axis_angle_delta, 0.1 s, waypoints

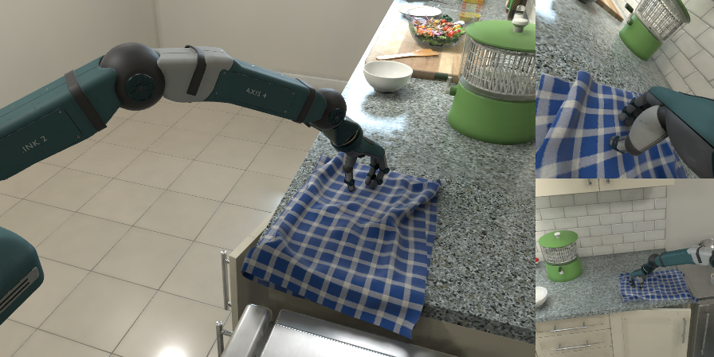R 603 -540 926, 1 0 -100, 69 -72 1, 31, tips 15 24 124, 21 70 126, 4 70 125. Camera -310 -640 1523, 79 27 -55, 33 -94 1

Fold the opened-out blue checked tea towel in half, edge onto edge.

position: 0.0 1.3 -0.2; rotation: -0.84 -0.01 -0.54 0.3; gripper: 3.1; thumb: 0.0 0.0 0.0; index: 0.0 0.0 0.0; middle: 0.0 0.1 0.0
